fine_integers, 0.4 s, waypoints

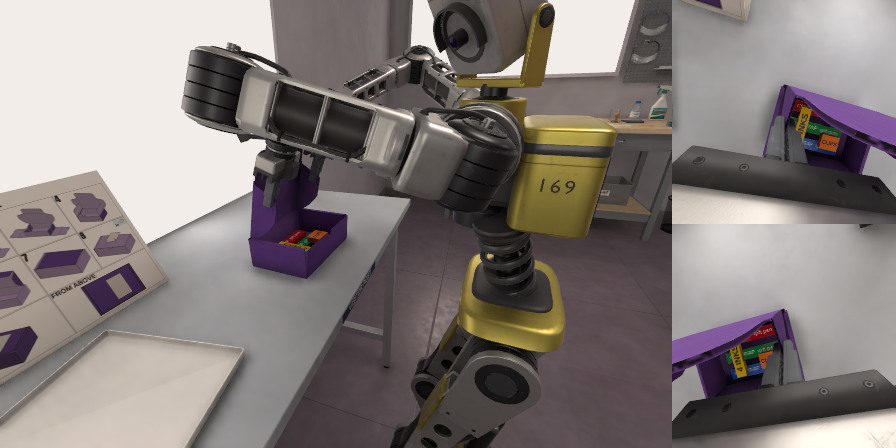R 485 -153 184, 35 0 -94, -2 -100 -1, 2. L 480 62 184, 34 2 -94, 8 -100 1, 2. Base. Camera 10 643 438, 42 -82 -40, -90 -44 -3
48487,-15330,18423,-30879,306,-5576,203,48027,6153,18368,-30840,-1210,-5423,227,0,0,0

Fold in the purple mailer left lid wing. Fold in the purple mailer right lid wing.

45242,-15301,15418,-29538,391,-10244,0,44862,6111,15359,-29634,-1285,-10333,0,0,-1,0
